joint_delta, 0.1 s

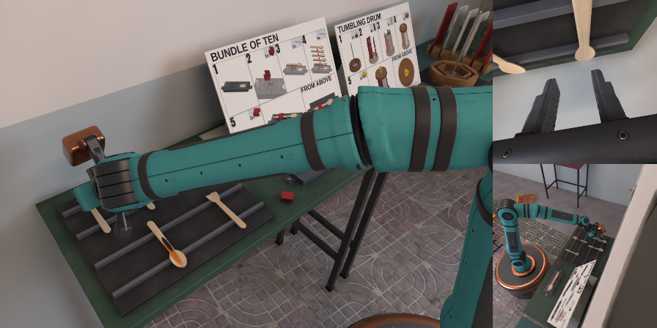R joints -48 9 108 -56 31 75, 664 526 59, 74 19 -64, -25 97 0, 36. Camera 42 538 618, 64 -39 -65, -49 -87 4

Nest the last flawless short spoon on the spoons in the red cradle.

R482523480446535581500
